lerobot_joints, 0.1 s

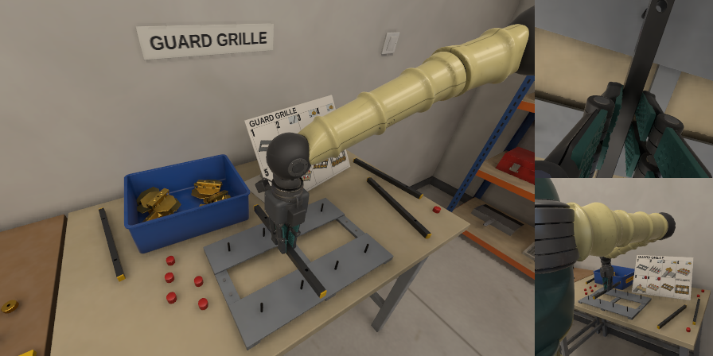R joints 90 -8 67 87 92 67 -102, 584 323 95, 0 -1 -100, 29 -96 1, 15. Torso joints 757. Base. Camera 214 452 555, 79 -19 -58, -22 -98 1
{"j1.pos": 90.2, "j2.pos": -7.5, "j3.pos": 67.1, "j4.pos": 87.2, "j5.pos": 91.6, "j6.pos": 67.4, "j7.pos": -102.5, "grip.pos": 13, "t1.pos": 756.6, "forward.pos": 0.0, "left.pos": 0.0, "turn_left.pos": 0.0}

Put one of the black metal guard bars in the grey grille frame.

{"j1.pos": 89.4, "j2.pos": -8.0, "j3.pos": 66.5, "j4.pos": 86.3, "j5.pos": 90.8, "j6.pos": 66.7, "j7.pos": -102.6, "grip.pos": 0, "t1.pos": 756.8, "forward.pos": 0.0, "left.pos": 0.0, "turn_left.pos": 0.0}
